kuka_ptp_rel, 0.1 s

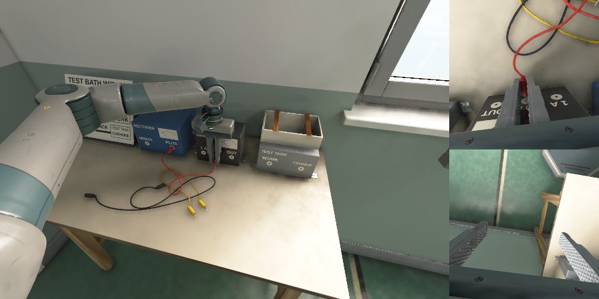R joints 107 62 -74 111 -70 115 -125, 488 -374 1113, 0 0 -100, 0 100 0, 128. L joints 89 33 -93 90 89 -86 56, 662 184 851, 0 0 -100, 1 100 0, 11. Torso joints 628. Base. Head 14 40. Camera 138 19 1363, 74 18 -65, 23 -97 0

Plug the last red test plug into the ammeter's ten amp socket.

L: PTP_REL {A1 -0.08, A2 -0.20, A3 0.04, A4 -0.63, A5 -0.01, A6 0.00, A7 -0.43}
L: GRIP(0.0)
